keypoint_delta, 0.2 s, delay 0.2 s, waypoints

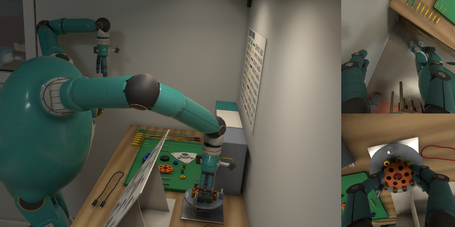R 160 618 1062, -1 100 -1, -24 -2 -97, 56, tips 0 -37 145, 12 34 147, -12 38 146. L -311 392 1759, 0 100 0, 34 0 -94, 126, tips 0 75 145, 12 -74 147, -12 -74 147. Base. Camera 691, 2 31 95, 100 -7 0

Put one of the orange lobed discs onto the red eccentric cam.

R500500500501500506499500495t500498500i500503500m500502500 L500500501500500498499501498 B500500500
